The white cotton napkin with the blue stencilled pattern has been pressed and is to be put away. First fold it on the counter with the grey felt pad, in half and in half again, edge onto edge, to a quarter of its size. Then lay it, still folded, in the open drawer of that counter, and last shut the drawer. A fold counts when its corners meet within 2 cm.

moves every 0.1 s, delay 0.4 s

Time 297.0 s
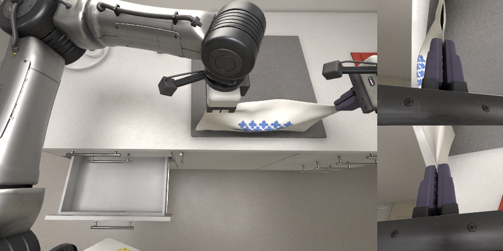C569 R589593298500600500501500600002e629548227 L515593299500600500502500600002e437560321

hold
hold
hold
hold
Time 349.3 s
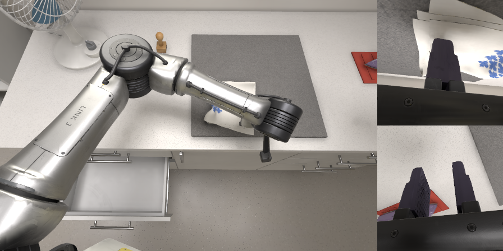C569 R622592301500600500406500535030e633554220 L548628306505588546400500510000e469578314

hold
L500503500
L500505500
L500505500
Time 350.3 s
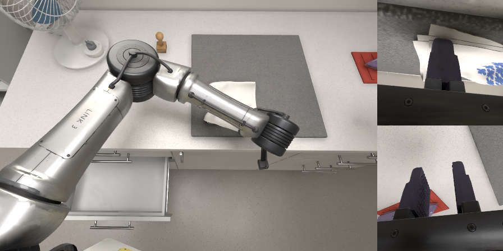C569 R622592301500600500406500535030e633554220 L548632304505587550400500510000e471581312

hold
L498502497
hold
hold
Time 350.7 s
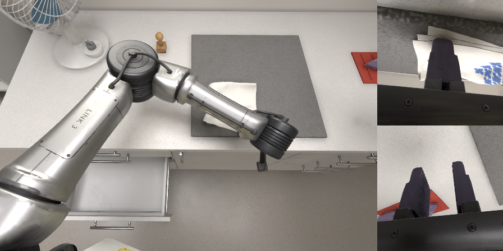C569 R622592301500600500406500535030e633554220 L547632302506586550400501510000e470581312

L498502497
L496502494
L495502493
L495502493
L495502493
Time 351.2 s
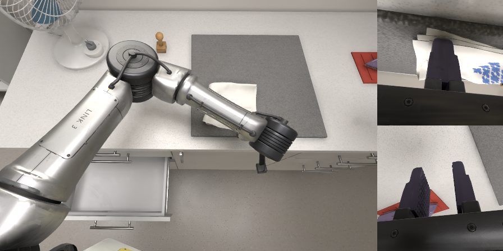C569 R622592301500600500406500535030e633554220 L546632301506586550400501510000e470581312

L496502494
L497502496
hold
hold
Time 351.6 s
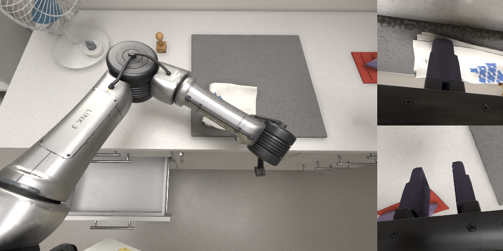C569 R622592301500600500406500535030e633554220 L545632299506586550400501510000e470582313

hold
L501497502497500502500
L503492507494500504500
L506491514489500507500e501491501
L508493519485500509500
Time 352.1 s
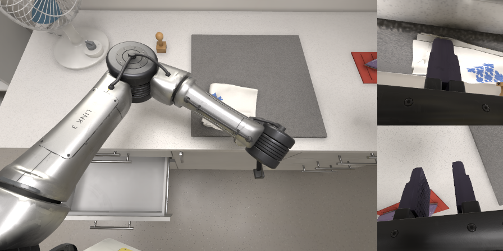C569 R622592301500600500406500535030e633554220 L544632298506586550400501510000e470582313

L509494520483500509500
L508495518484501509500
L505497511489501506500
hold
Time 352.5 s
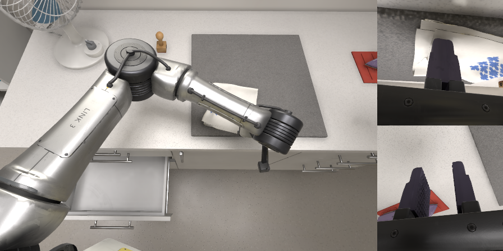C569 R622592301500600500407500535030e633554220 L546629302499592540401495510000e470580313

hold
hold
hold
L500503498506498503500
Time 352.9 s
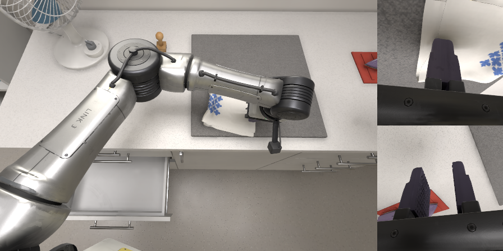C569 R622592301500600500406500535030e633554220 L549627308489597522402486513000e473579312

L500506494510497506500
L501508492511498507500
L501508493509498506500
L500507496506499503500
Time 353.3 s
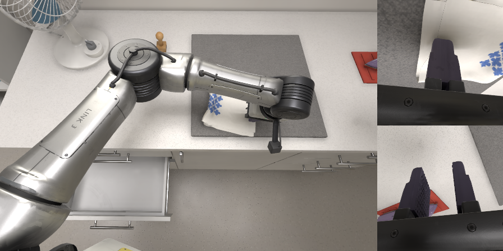C569 R622592301500600500406500535030e633554220 L548628308489597523402486512000e473579312

L499507498
hold
L500502500
hold
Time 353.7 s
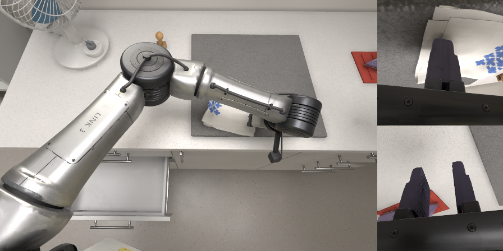C569 R622592301500600500407500535030e633554220 L549631305480591536403476506000e479579309

hold
L499501497
L498501495
L497500493e500494501
L497499495e501489501
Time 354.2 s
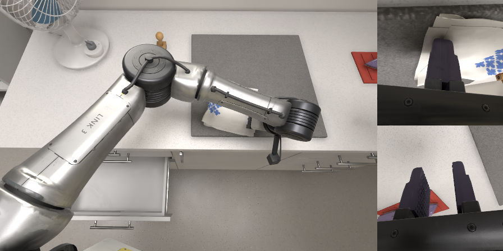C569 R622592301500600500406500535030e633554220 L549632305480591537403476506000e479580308

L495497502497501497500e492486506
L493495510494503492500e478492512
L490495519491504488500e464498517
L489497520490505487500
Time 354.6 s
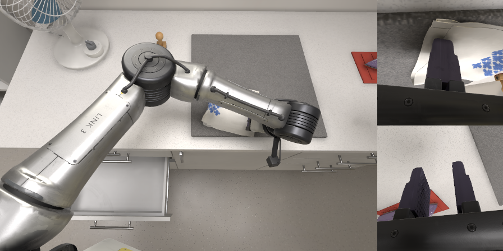C569 R622592301500600500406500535030e633554220 L548632303480591537403476506000e479577309

L493499513493503491500
L498499504
hold
L500500500
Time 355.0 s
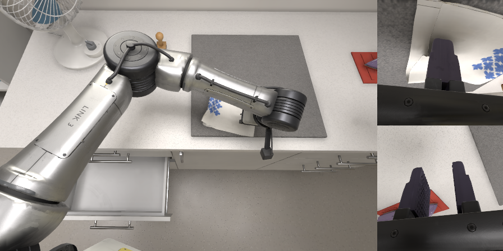C569 R622592301500600500406500535030e633554220 L545630308493595529401489512000e472575313

L499501501
L499504501500500499500
L501508500500501497500
L502508500
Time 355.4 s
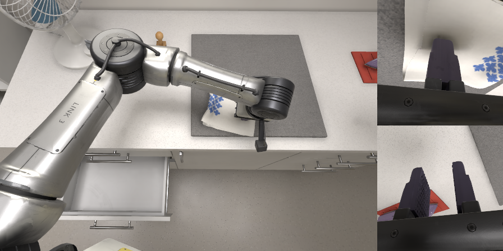C569 R622592301500600500406500535030e633554220 L544630310498597525401495514000e465576315

L503506500499500498500
L506503500
L507501501
L508501500
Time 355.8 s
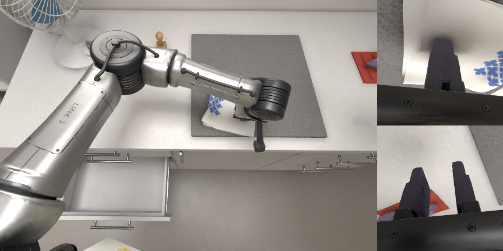C569 R622592301500600500406500535030e633554220 L544632310501597525401497515000e464578315

L508501500
L508501500
L507501500
L505501500
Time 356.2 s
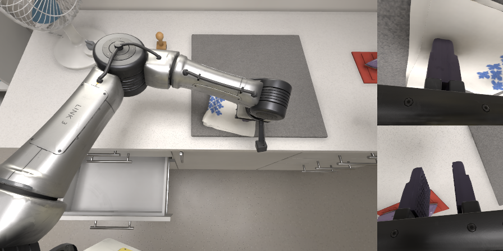C569 R622592301500600500406500535030e633554220 L546633310502597524401498515000e466579315

hold
hold
hold
L502494500
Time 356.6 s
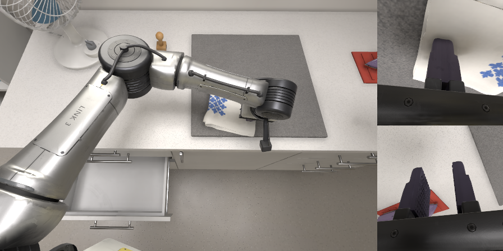C569 R622592301500600500406500535030e633554220 L549633310502597524401498515000e468579314

L502487502
L491481506497501500500
L475481511493502499500
L459486516490502499500e456494514
L451491518488502499500
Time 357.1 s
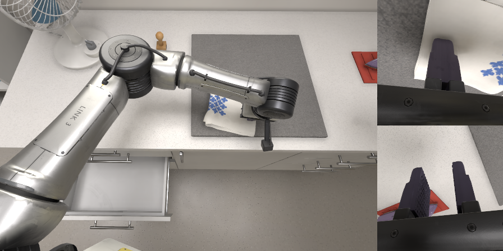C569 R622592301500600500406500535030e633554220 L549630310502597524401498515000e468578314

L449494518487502499500
L452495516487502499500
L469497510492501499500
L488499504
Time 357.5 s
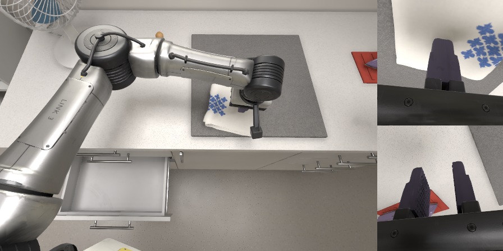C569 R622592301500600500406500535030e633554220 L535624316504599511402502517000e452576319

L500500500499500500500
hold
hold
L499502499500500501540
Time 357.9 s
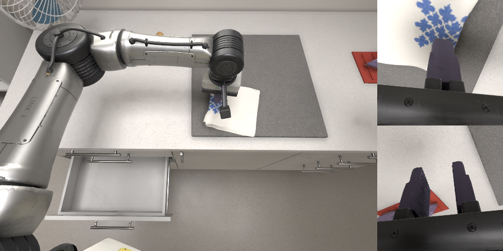C569 R622592301500600500406500535030e633554220 L522623321505600500402505519000e438577320

L499504499500500501540
L499504498500500500540
L498504498500500500540
L498504498500500501540
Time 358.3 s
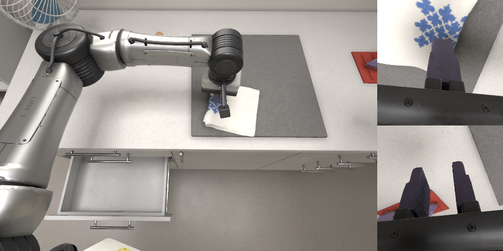C569 R622592301500600500407500535030e633554220 L522623321505600499402505519000e438577320

L499505499500500501540
L500507499501500501535
L499511499
L499515499500500500500
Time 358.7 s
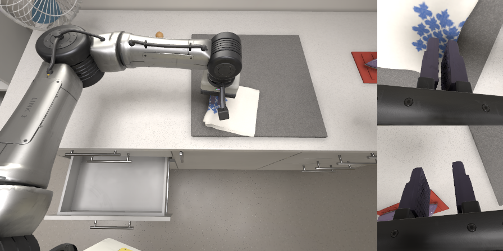C569 R622592301500600500406500535030e633554220 L521624320504600499402505519013e438578320

L499518500
L500517500e500506499
L500513500
L500507500
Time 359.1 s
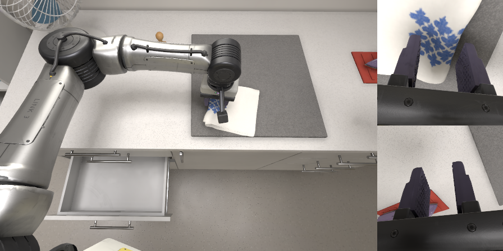C569 R622592301500600500406500535030e633554220 L521629319503600500402503519053e438580320

hold
hold
L500501500
L500501500500500500460
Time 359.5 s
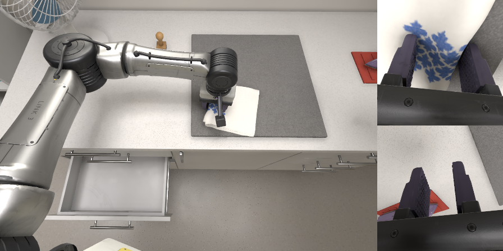C569 R622592301500600500406500535030e633554220 L521634319503600499402504519052e438582320

L500501500500500500460
L500501500500500500460
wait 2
L500501500500500501460
L499501500500500501490
L499502500500500501490
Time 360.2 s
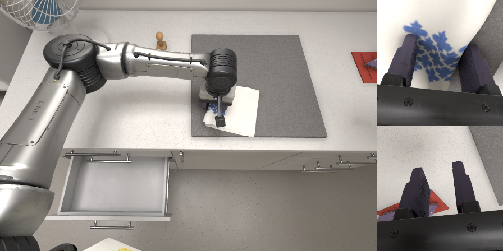C569 R622592301500600500406500535030e633554220 L521634319504600499402504519050e438583320

L499502500500500500491
L500502500500500500494
hold
hold
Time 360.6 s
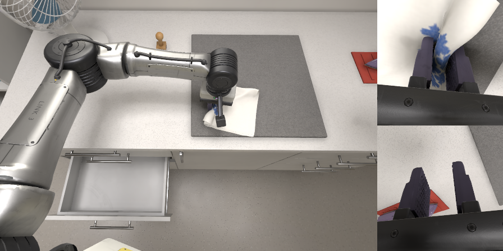C569 R622592301500600500407500535030e633554220 L521634320504600499402504519013e438583320

hold
hold
L501502499500500500490
hold
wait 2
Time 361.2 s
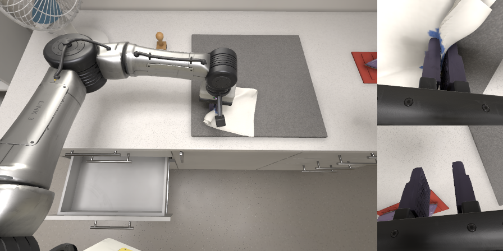C569 R622592301500600500406500535030e633554220 L521634320504600499402504519006e438583320

L502502499
L505502499
L508502498
L510502498
L510502497
L510502497
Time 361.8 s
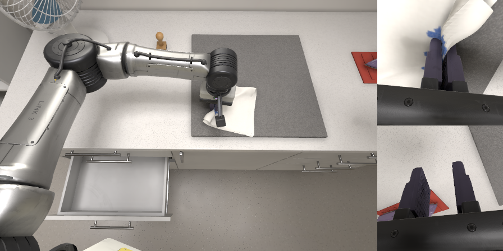C569 R622592301500600500406500535030e633554220 L521634320503600500402503519003e439583319

L509502497
L507502498
L505502498
hold
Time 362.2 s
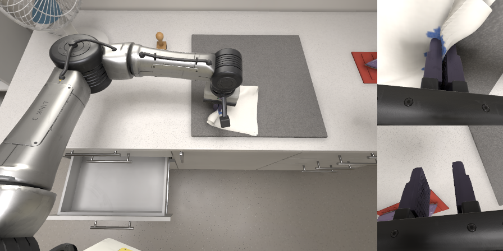C569 R622592301500600500407500535030e633554220 L524634319503600500402503519003e441583319

L502502499
hold
hold
hold
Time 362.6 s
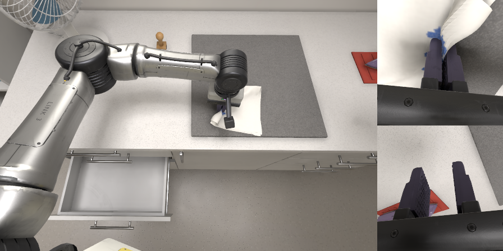C569 R622592301500600500406500535030e633554220 L527634319503600500402503519003e444583319

R480507502502498503470
R459515504504497507500
R447520504505496509500
R447519504506496509500
R447519504506496509500
R448519505506496509500e497507509
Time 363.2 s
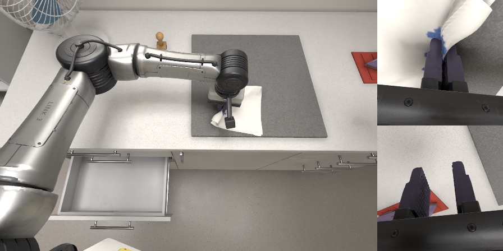C569 R619593301499600501406498535030e633555220 L527634319504600500402504519003e444583319

R448519505506496509500
R448518505506496509500
R447519504506496509500
R448519504506496509500
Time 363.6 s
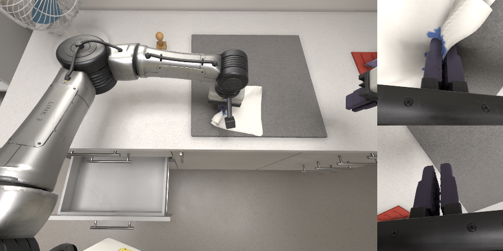C569 R595602304485598509406483528000e632560224 L527634319504600500402504519003e444583319

R450522504506496509500
R453525505506496509500
R460529505505496509500e492519514
R467531505505496508500
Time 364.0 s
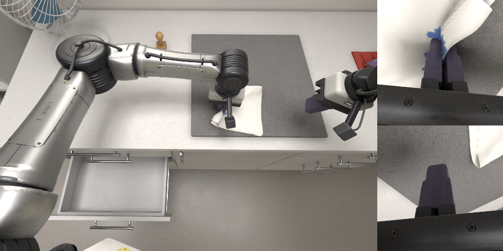C569 R576608305474595516407471521000e630563228 L527634319504600500402504519003e444583319

R474532504505497507500
R479531503504498506500
R487524502
R494516502501499501500
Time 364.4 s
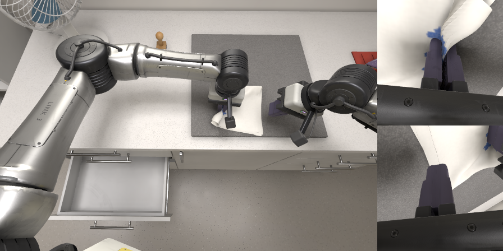C569 R555620308460589521411457512000e626573236 L527634319504600500402504519003e444583319

R498507501
hold
hold
L500500499500500500510
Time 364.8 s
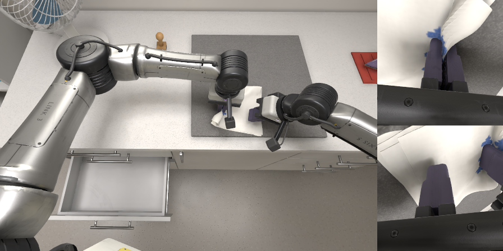C569 R548631309454585524413451508000e624580238 L527634319504600500402504519003e444583319

L500498499
hold
hold
L500499500
hold
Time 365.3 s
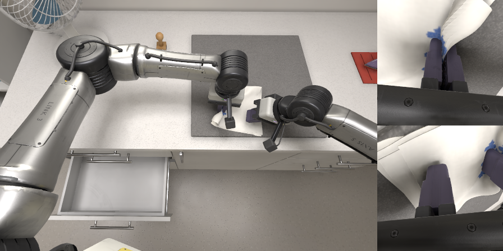C569 R547632309454585524413451507000e624580239 L527634318504600500402504519003e444583319

R502501499
R505501499
R507501499
R508501499
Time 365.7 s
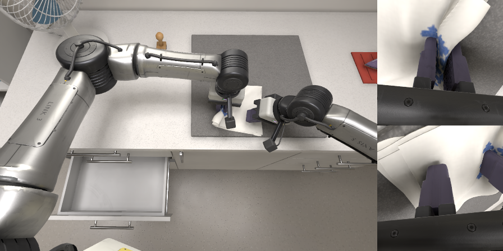C569 R548632309454585524413451507000e624580239 L527634318504600500402504519013e444583319

R509501498
R508501498
R506501499
R504502499
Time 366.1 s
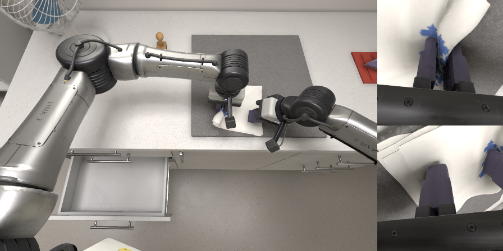C569 R549632309454585524413451507000e624580238 L527634318504600500402504519013e444583319

hold
hold
hold
hold
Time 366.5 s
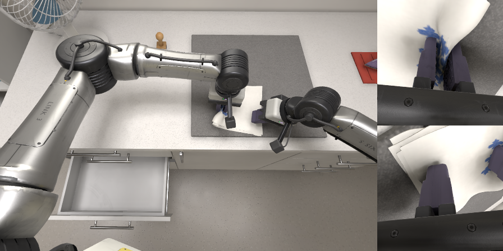C569 R552632309454585524413451507000e625580236 L527634318504600500402504519013e444583319

hold
hold
L500500500500500500487
hold
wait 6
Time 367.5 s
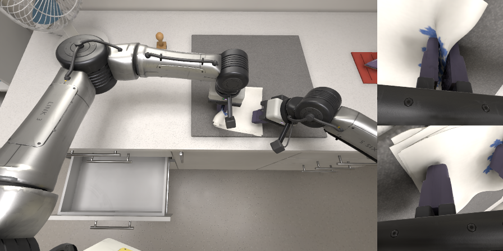C569 R552632308453585524413450507000e626580235 L527633318504600500402504518003e444583319

R505490499500500499530 L499501500
R512478498499501497500
R525467497498503493500
R536463495496504489500e508469490 L501498499
R542462494495504487500e509467487 L504487499500500501500
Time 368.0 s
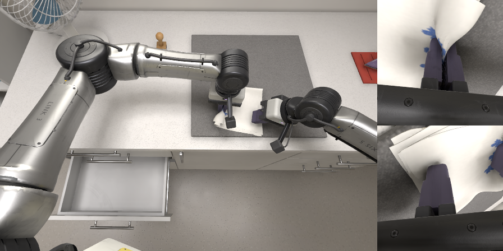C569 R552632308453585524413451508000e626580235 L527633318504600499402504518003e444583319

R544463493494504486500 L508474498500500502500
R547465493493505486500 L511466498500500502500
R548467493493505486500 L511465498500500502500
R549468492493505486500 L509463498e513477500
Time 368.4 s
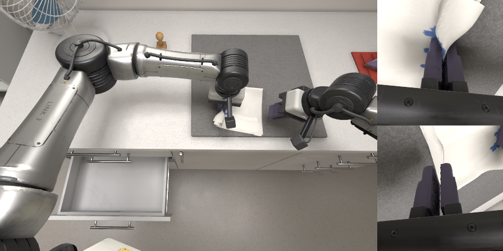C569 R563618307464591522409461513011e629572232 L527633318504600500402504519003e444583319

R546471493493505487500 L508460497500500501500e511474500
R530481496496503491500 L507456496
R512494498498501496500 L506454496
L505450496
